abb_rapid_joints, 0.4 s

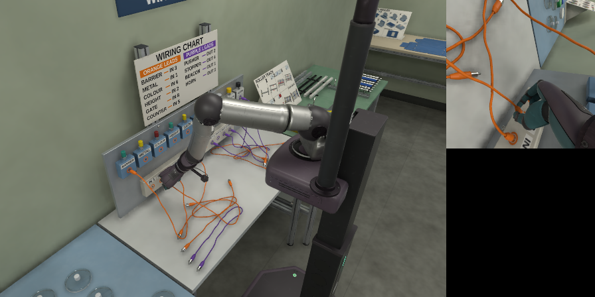R joints -42 78 -30 91 -35 -36 -17, 602 186 80, 60 -30 -74, 13 95 -27, 3, tips 15 34 124, 16 59 125, 6 45 63, -10 43 56, -22 42 51. Torso joints 931. Base. Camera -252 930 1055, 49 -66 -58, -81 -59 0
MoveAbsJ [-42.4,77.5,-30.4,91.5,-34.6,-36.1,-17.0], vmax, fine, tool0;
g_MoveTo 2.6;
Set_thumb [14.6,34.4,124.3];
Set_index [15.7,58.9,125.3];
Set_middle [6.5,45.1,62.8];
Set_ring [-10.0,43.0,55.5];
Set_little [-21.9,42.1,50.7];
Set_torso [930.9];
Set_base [0.0,0.0,0.0];

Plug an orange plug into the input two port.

MoveAbsJ [-40.7,78.1,-30.5,89.2,-38.0,-36.8,-17.0], vmax, fine, tool0;
g_MoveTo 0.0;
Set_thumb [14.6,46.4,120.3];
Set_index [17.5,47.4,121.3];
Set_middle [6.4,44.6,63.1];
Set_ring [-10.4,42.5,55.6];
Set_little [-21.5,42.1,50.7];
Set_base [0.0,-0.1,0.0];
